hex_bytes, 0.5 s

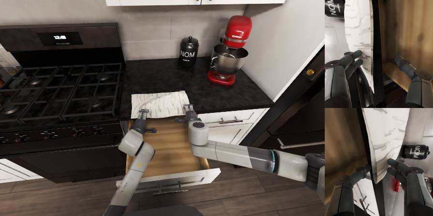R 140 572 507, -3 47 88, -2 -88 47, 36, tips 0 -27 145, 12 26 147, -12 26 147. L -91 588 466, 12 46 88, -7 89 -46, 75, tips 0 47 146, 12 -45 147, -12 -45 146. Camera 1484, 1 73 69, 100 -1 0

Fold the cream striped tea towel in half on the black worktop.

7FC8327B4800800800DB68008627FF8007A38008007A38006C08327AB80080080068F800800800800800800800800800
